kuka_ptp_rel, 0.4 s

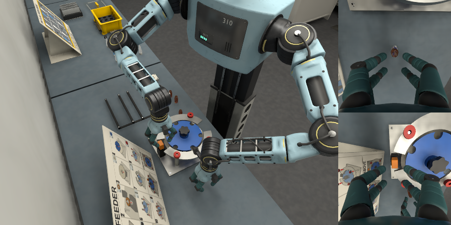R joints 62 18 -86 96 -117 87 96, 403 -2 992, 0 0 -100, -95 32 0, 36, tips 18 -26 131, 19 26 131, -19 26 131, -19 -26 131. L joints 58 53 -95 106 61 -67 42, 390 216 910, 0 0 -100, -95 31 0, 32, tips 19 24 131, 19 -24 131, -19 -24 131, -19 24 131. Torso joints 876. Base. Camera 742 396 1753, -46 -47 -76, -70 71 -2

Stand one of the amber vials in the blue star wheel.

R: GRIP(35.8)
L: PTP_REL {A1 -0.70, A2 -0.53, A3 -0.23, A4 -1.46, A5 -0.36, A6 1.02, A7 -0.50}
L: GRIP(18.6)
L: SET_thumb({thumb_x 0.0, thumb_y -5.3, thumb_z -1.0})
L: SET_index({index_x 0.0, index_y 6.6, index_z -1.2})
L: SET_middle({middle_x 0.0, middle_y 6.3, middle_z -0.9})
L: SET_ring({ring_x 0.0, ring_y -6.4, ring_z -1.1})
